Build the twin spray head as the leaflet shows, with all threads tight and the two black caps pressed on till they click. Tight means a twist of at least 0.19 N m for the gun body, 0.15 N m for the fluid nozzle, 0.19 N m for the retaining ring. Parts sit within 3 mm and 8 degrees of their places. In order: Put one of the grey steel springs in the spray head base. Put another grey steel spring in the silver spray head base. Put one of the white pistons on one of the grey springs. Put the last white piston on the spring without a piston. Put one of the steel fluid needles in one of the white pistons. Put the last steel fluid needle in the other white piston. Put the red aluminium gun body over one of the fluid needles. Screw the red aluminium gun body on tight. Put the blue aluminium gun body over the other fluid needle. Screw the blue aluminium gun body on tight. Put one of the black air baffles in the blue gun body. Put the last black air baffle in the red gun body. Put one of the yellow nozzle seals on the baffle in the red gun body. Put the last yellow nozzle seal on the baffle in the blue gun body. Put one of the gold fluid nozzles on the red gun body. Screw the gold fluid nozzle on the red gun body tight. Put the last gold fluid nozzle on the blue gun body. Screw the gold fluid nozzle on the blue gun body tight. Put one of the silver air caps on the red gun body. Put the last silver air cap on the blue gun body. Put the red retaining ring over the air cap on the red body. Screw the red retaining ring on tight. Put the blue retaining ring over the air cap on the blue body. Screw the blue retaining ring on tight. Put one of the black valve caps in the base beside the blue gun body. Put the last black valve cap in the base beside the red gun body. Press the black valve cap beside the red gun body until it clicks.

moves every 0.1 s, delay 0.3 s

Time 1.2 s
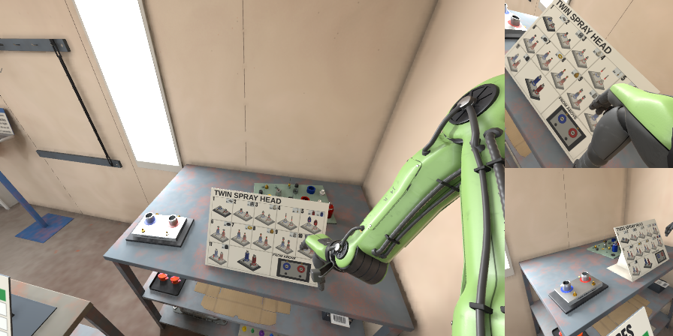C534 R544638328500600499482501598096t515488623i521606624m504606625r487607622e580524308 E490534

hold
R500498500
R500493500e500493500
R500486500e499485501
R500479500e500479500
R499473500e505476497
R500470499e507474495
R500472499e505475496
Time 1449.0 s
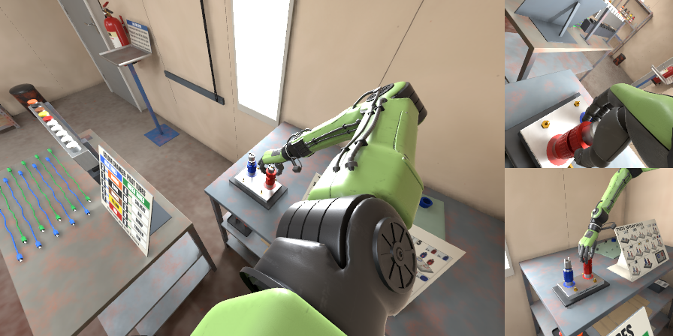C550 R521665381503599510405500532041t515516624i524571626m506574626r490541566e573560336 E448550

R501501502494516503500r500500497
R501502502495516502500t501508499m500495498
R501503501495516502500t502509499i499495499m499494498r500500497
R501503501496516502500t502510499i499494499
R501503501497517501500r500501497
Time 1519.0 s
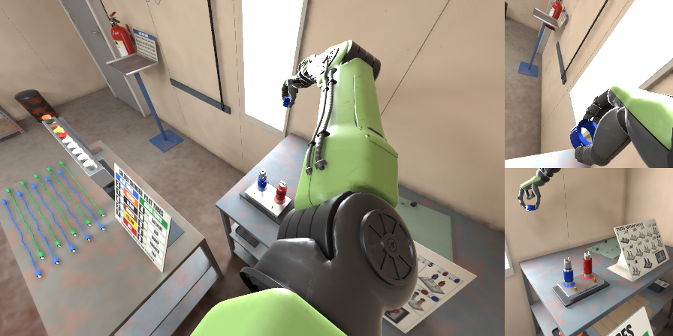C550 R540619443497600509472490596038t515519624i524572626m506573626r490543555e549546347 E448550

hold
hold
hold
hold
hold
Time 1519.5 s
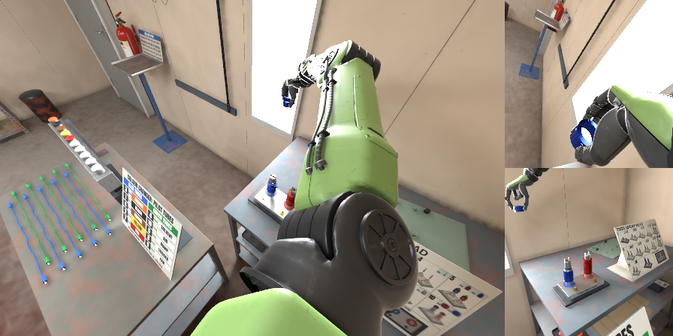C550 R540618443497600509472490596038t515519624i524572626m506573626r490543555e549546347 E448550

hold
hold
hold
R501503496500499500500
R501508493499497499500
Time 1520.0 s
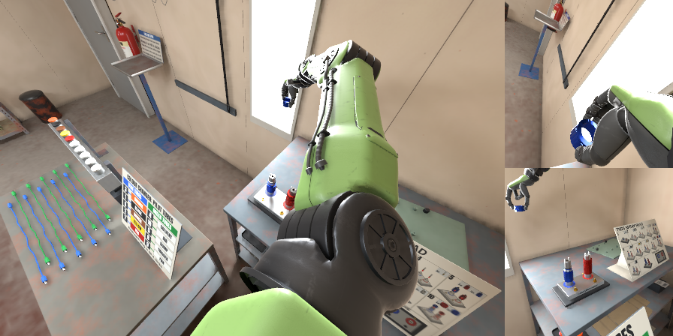C550 R540618443497600509472490596038t515519624i524572626m506573626r490543555e549546347 E448550

R503514489498495498500
R505517485497494497500
R505521481497492497500
R503524478496491498500
R502526476496490498500
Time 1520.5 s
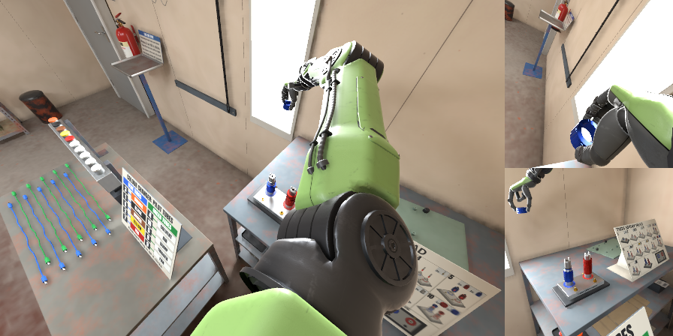C550 R540622440498600508468492594038t515519624i524572626m506573626r490543555e550546347 E448550

R502525476496490498500
R500524475497489498500
R499524474497489499500
R497523473498489499500
R496521473498488500500
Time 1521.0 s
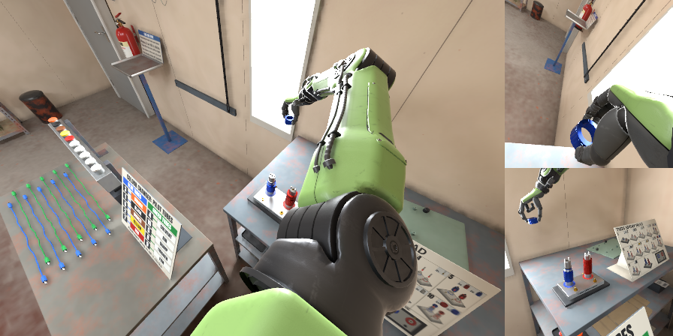C550 R542634429501600501453500588038t515519624i524572626m506573626r490543555e556549345 E448550

R494520473498488500500
R493521472498488500500
R491520472499488501500
R490518471499488502500
R488517471500487502500
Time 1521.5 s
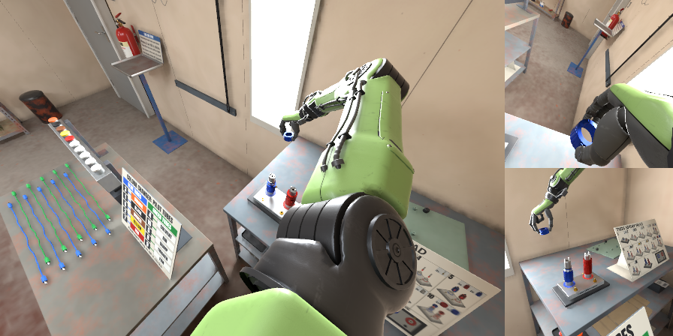C550 R541646416503600498436504577038t515519624i524572626m506573626r490543555e563552342 E448550

R487516470500487502500
R486514471500488503500
R485513472501488503500
R484511472502488503500
R484510473502488504500
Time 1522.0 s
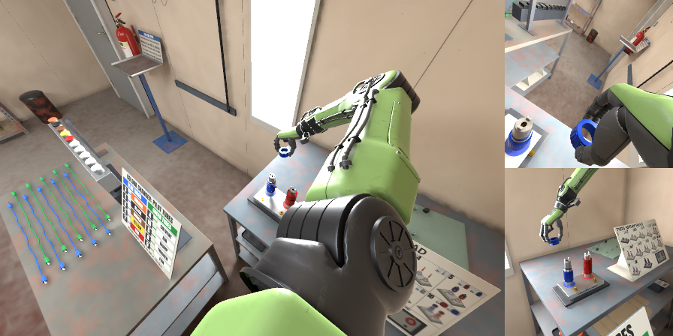C550 R535656401501600497420502560038t515519624i524572626m506573626r490543555e569556339 E448550

R485508476502489504500
R487507479502490504500
R489504484501493503500
R492502489501495502500
R496500495
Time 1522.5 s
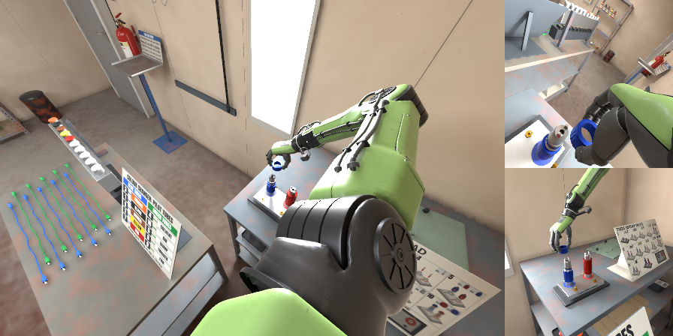C550 R527662387495600500409496542038t515519624i524572626m506573626r490543555e574561335 E448550

hold
hold
R500500499
hold
R500503499
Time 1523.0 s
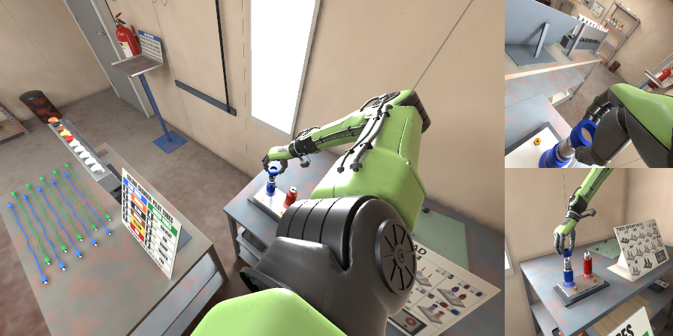C550 R524663382492600501406492534038t515519624i524572626m506573626r490543555e575563334 E448550

R500506500e500507500
R500507500e500508500
hold
hold
hold
hold
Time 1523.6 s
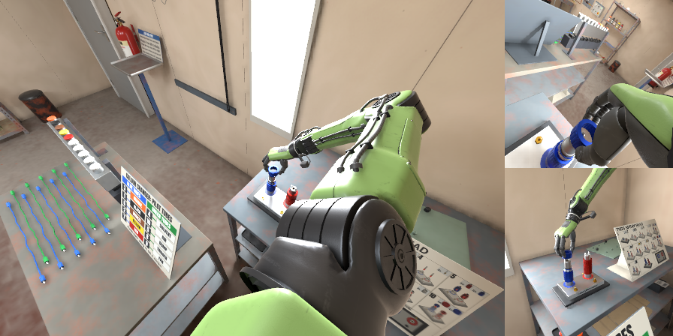C550 R524663382492600501406492535038t515519624i524572626m506573626r490543555e575563334 E448550

R499500499
R498500499
hold
hold
hold
R500502500
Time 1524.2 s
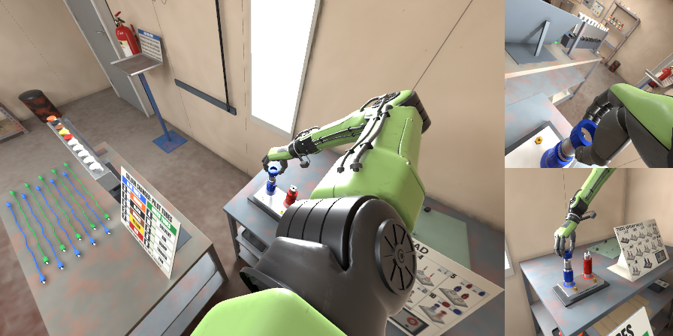C550 R523663382492600501407492535038t515519624i524572626m506573626r490543555e575563334 E448550

R500509500e500509500
R500516500e500516500
R500518500e500519500
R499514501e500515500
Ri500495498m500496499
R499501500
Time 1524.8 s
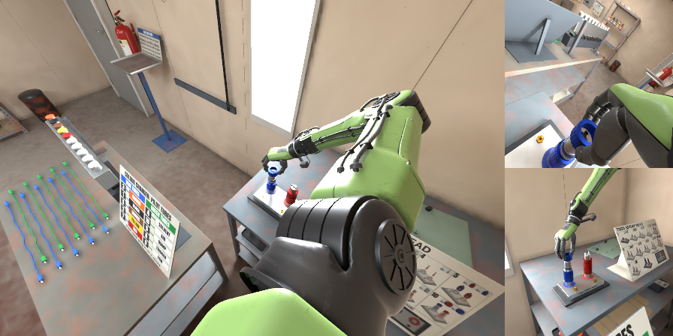C550 R523663382492600501406492535038t515519624i524572626m506573626r490543555e575563334 E448550

R500499499
hold
hold
R501500499
R501500499500499500500
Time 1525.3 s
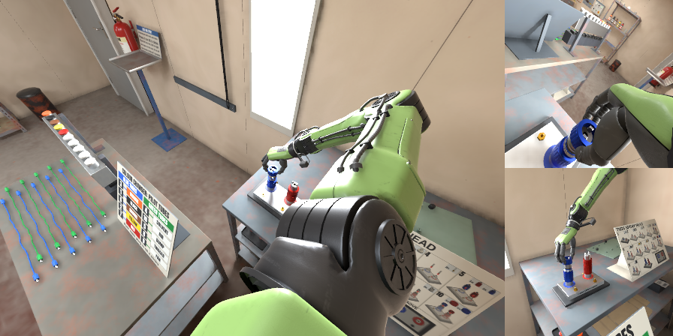C550 R523663382492600501407492535038t515519624i524572625m506573626r490543555e575563334 E448550

R500500499
hold
hold
hold
hold
